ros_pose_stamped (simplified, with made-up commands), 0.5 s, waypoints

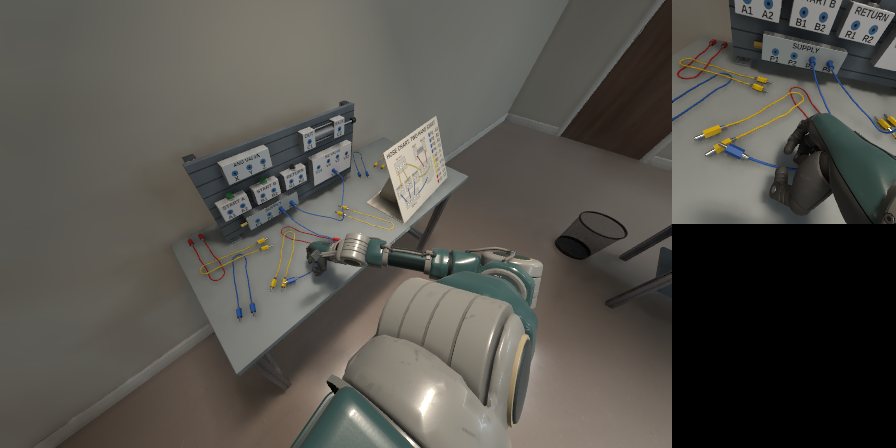R 413 -311 800, 16 38 -91, 92 -39 0, 8, tips 18 30 106, 18 64 107, 7 43 75, -10 40 66, -21 39 59. Base. Head -50 48. Camera 102 -66 1447, 43 -51 -74, -77 -64 0
pose: {position: {x: 0.4127, y: -0.3113, z: 0.7999}, orientation: {x: -0.816, y: -0.538, z: -0.175, w: 0.116}}
gripper: {position: 0.0081}
thumb: {thumb_x: 0.0176, thumb_y: 0.0304, thumb_z: 0.1063}
index: {index_x: 0.0177, index_y: 0.0637, index_z: 0.1074}
middle: {middle_x: 0.0065, middle_y: 0.0435, middle_z: 0.0746}
ring: {ring_x: -0.0098, ring_y: 0.0401, ring_z: 0.0661}
little: {little_x: -0.0209, little_y: 0.0394, little_z: 0.0593}
base: {forward: 0.0000, left: 0.0000, turn_left: 0.000}
head: {pan: -0.874, tilt: 0.836}

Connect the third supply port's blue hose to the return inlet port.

pose: {position: {x: 0.4291, y: -0.2839, z: 0.7664}, orientation: {x: -0.817, y: -0.538, z: -0.175, w: 0.116}}
gripper: {position: 0.0078}
thumb: {thumb_x: 0.0175, thumb_y: 0.0298, thumb_z: 0.1059}
index: {index_x: 0.0176, index_y: 0.0638, index_z: 0.1075}
middle: {middle_x: 0.0065, middle_y: 0.0435, middle_z: 0.0747}
ring: {ring_x: -0.0099, ring_y: 0.0403, ring_z: 0.0658}
little: {little_x: -0.0206, little_y: 0.0395, little_z: 0.0593}
head: {pan: -0.872, tilt: 0.837}
